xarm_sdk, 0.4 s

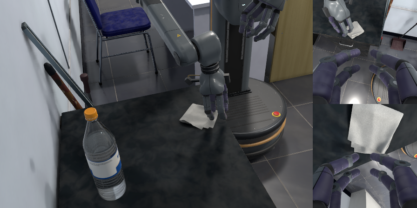R 630 -359 54, 7 15 -99, -90 44 0, 26, tips 22 -23 176, 22 22 176, -22 22 176, -22 -22 176. L 447 -172 239, 12 -57 -81, -98 -20 0, 23, tips 22 21 176, 22 -21 176, -22 -21 176, -22 21 176. Camera 1480 -692 817, -78 11 -62, 21 97 -10
right.set_servo_cartesian([629.7, -359.0, 53.7, -180.0, 9.4, -116.4])
right.set_gripper_position(144)
right.move_thumb(22.2, -22.7, 175.9)
right.move_index(22.1, 22.3, 176.0)
right.move_middle(-22.1, 22.3, 175.9)
right.move_ring(-22.1, -22.3, 175.9)
left.set_servo_cartesian([446.8, -172.2, 239.4, -179.8, -35.4, -78.7])
left.set_gripper_position(127)
left.move_thumb(22.1, 21.0, 175.6)
left.move_index(22.1, -20.8, 175.6)
left.move_middle(-22.1, -20.9, 175.9)
left.move_ring(-22.1, 20.6, 176.1)

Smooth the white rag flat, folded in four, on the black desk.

right.set_servo_cartesian([629.2, -359.9, 48.8, -179.8, 9.8, -116.6])
right.set_gripper_position(148)
right.move_thumb(22.2, -23.1, 176.3)
right.move_index(22.1, 22.7, 176.1)
right.move_middle(-22.1, 23.0, 176.3)
right.move_ring(-22.1, -22.7, 176.0)
left.set_servo_cartesian([446.3, -173.0, 239.5, -179.8, -35.5, -78.7])
left.move_index(22.1, -20.9, 175.5)
left.move_middle(-22.1, -20.9, 176.0)
left.move_ring(-22.1, 20.5, 176.2)
